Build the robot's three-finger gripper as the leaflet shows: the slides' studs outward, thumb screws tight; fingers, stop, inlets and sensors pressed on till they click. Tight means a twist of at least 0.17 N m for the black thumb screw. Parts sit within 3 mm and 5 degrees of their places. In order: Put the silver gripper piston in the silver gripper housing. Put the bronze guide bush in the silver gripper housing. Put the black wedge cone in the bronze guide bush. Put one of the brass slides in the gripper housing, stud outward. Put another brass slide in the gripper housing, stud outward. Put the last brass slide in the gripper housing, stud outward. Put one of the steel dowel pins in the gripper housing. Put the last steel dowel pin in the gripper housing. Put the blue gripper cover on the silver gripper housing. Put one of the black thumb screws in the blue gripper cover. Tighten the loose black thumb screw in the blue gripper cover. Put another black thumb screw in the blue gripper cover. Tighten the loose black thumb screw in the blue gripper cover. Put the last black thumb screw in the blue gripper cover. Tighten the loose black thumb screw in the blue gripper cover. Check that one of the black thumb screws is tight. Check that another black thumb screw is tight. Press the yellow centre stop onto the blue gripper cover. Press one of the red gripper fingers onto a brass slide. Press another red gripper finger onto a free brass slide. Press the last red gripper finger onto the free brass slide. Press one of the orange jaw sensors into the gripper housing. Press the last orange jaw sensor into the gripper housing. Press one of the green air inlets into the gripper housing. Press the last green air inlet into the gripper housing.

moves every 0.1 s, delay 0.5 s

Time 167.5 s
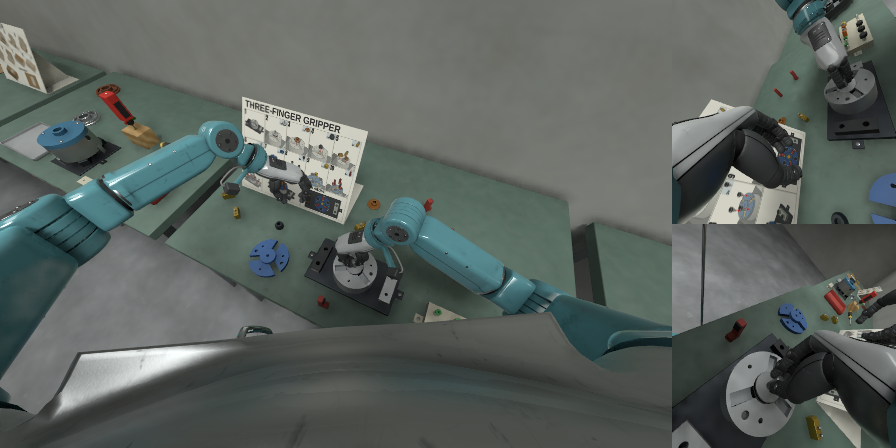C558 R513638312513599496405513529003t516536624i524553626m506555626e589600270 L473619350500600500403500477030t515476624i524431625m506430625e403567292

hold
hold
hold
R500503500
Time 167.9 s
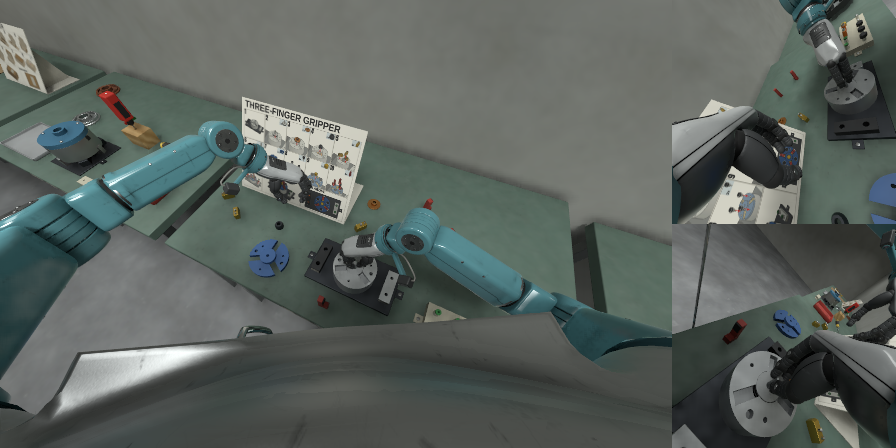C558 R515640311500600501404499529003t516536624i524553626m506555626e595599264 L473619350501600500403500477030t515476624i524431625m506430625e403567292

R500507500
R500509500
R501508500
R500507500
R500506500t500504499m500497498
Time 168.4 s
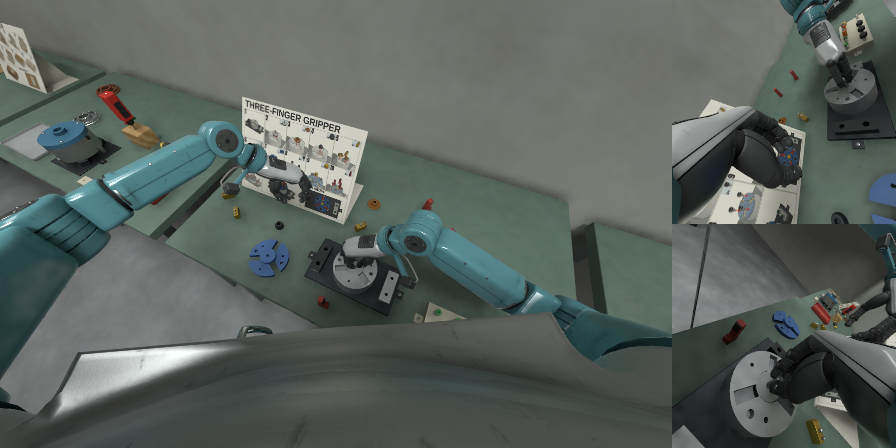C558 R515640311498600501404498529003t516536624i524553626m506555626e596599263 L473619350500600500403500477030t515476624i524431625m506430625e403567292

Rt500501500i500499500m500499500
Rt500499500i500501500m500501500
Rt500499500i500502500m500502500
Rt500498500i500503500m500502500
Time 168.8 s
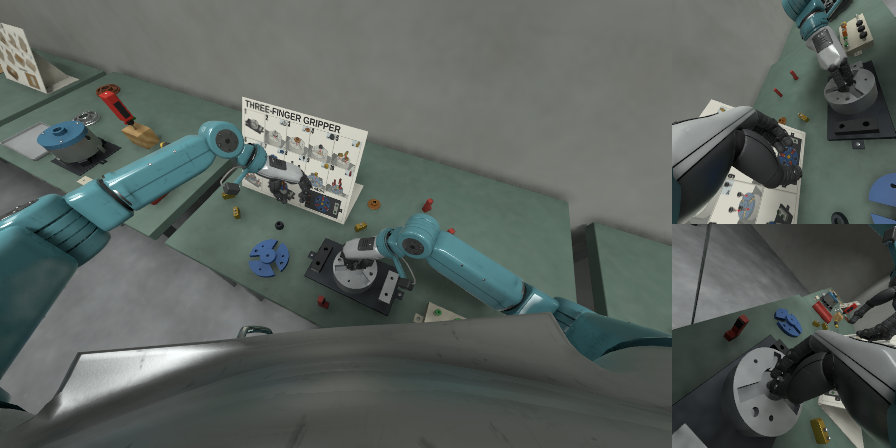C558 R515644311498600501404498529003t516536624i524553626m506555626e596599263 L473619350500600500403500477030t515476624i524431625m506430625e403567292

Rt500498500i500503500m500503500
Rt500495500i500507500m500507500
Ri500507500
Rt500498500i499506500m500504500
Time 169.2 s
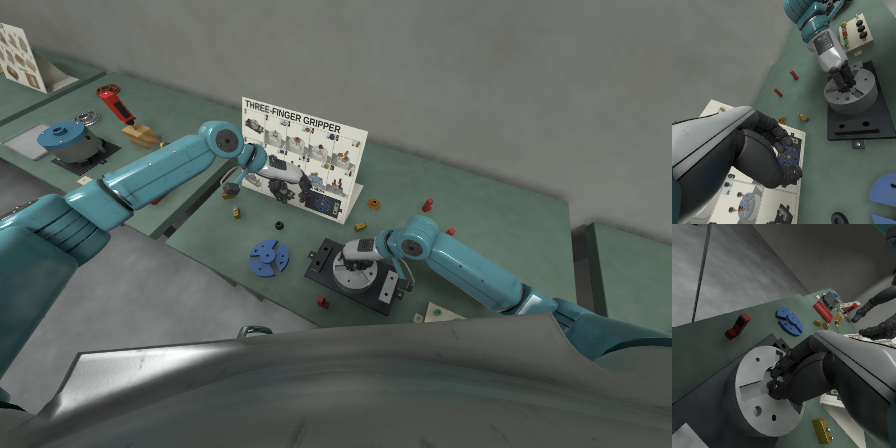C558 R515645311498600501404498529005t516535625i525554626m506556626e596599262 L473619350500600500403500477030t515476624i524431625m506430625e403567292

Rm500503500
hold
Rm500503500
R500499500e498502499
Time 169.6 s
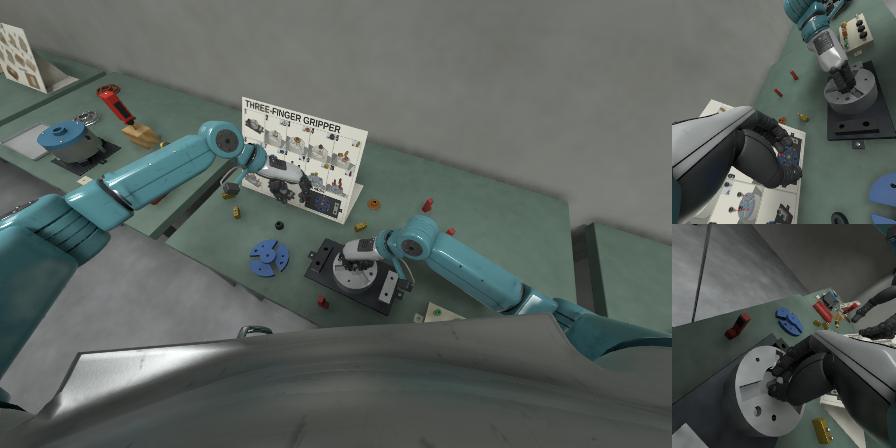C558 R515645311498600501404498529013t515531625i525559626m506560626e596599262 L473619350500600500403500477030t515476624i524431625m506430625e403567292

R500493500t499499500e498501500
R501486503500501500500t499497500i500502500m500505501
R506487515500506500500t500493500i500506500m500508501
R512493529499511500500m500506500 L500500500
R516498538499515500500m500503500
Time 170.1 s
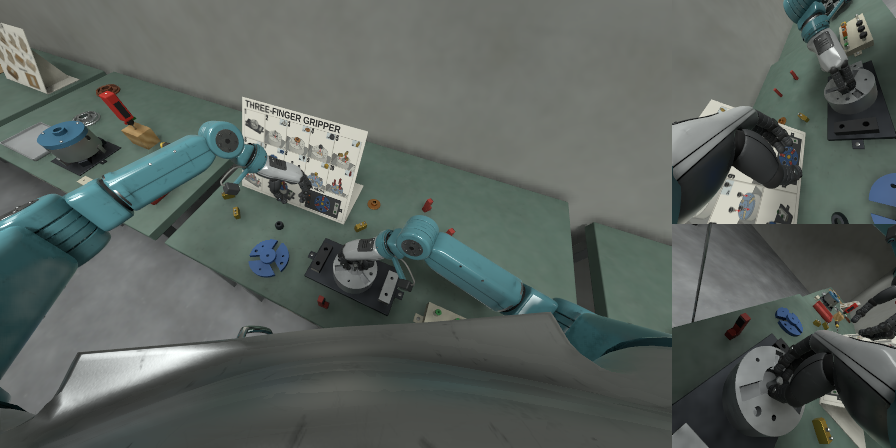C558 R515645311499600501404498529016t515531625i524563626m506562625e596599262 L473619350500600500403500477030t515476624i524431625m506430625e403567292

R517501542500518500500
R517503543500518499500
R517503544500518499500
R518503544500518500500
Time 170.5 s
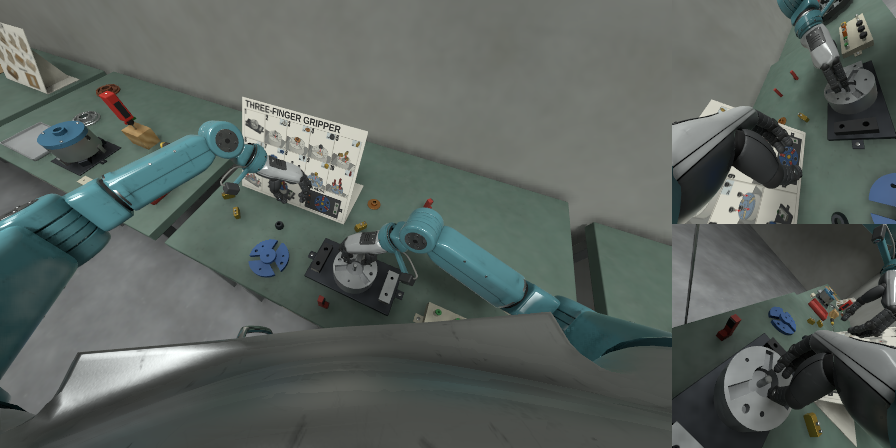C558 R517640315499600501406498534026t515527625i524567626m506569626e596599263 L473619350500600500403500477030t515476624i524431625m506430625e403567292

R518503543500518500500
R517502543501518499500
R516502543501518499500
R517503544500518500500
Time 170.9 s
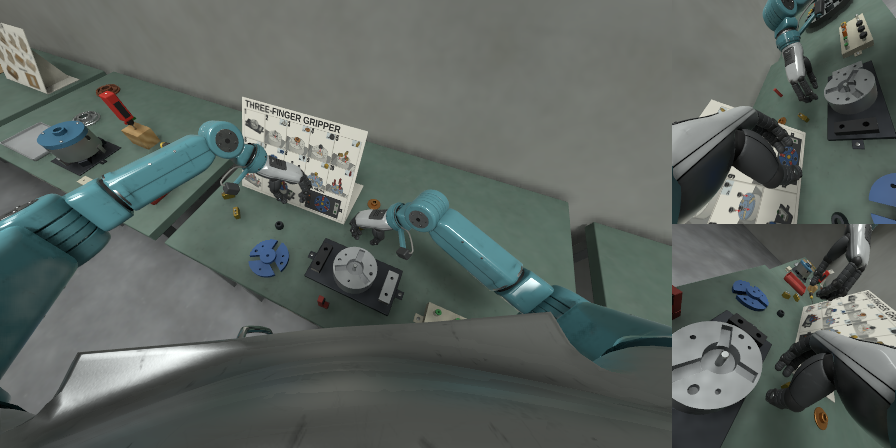C558 R524641333499600500417499556031t515524625i524569626m506570625e594599267 L473619350500600500403500477030t515476624i524431625m506430625e403567292

R517504545500518500500
R515507542501516499500
R513511537501513499500
R508514526501508499500
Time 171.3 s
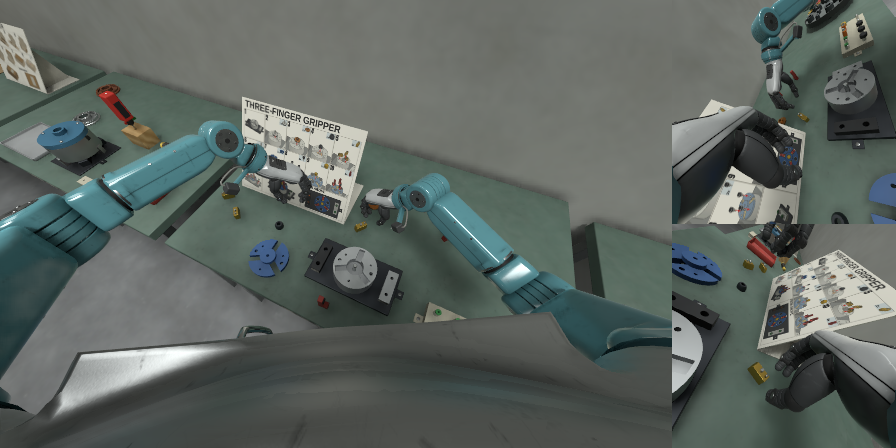C558 R532642351499600500435500576031t515524625i524569626m506570625e589598273 L473619350500600500403500477030t515476624i524431625m506430625e403567292

R503514516
R501510508
R500505503
hold
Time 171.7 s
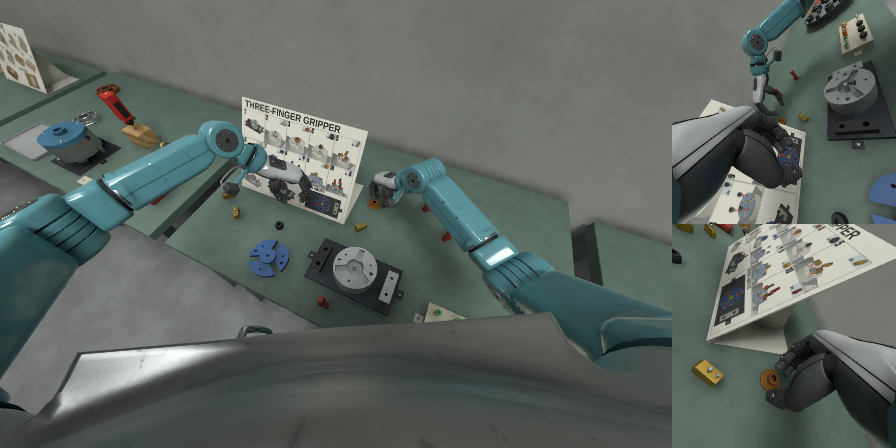C558 R539644369500600499455500590031t515524625i524569626m506570625e582596282 L473619350500600500403500477030t515476624i524431625m506430625e403567292

R500501501500500500500
hold
hold
hold
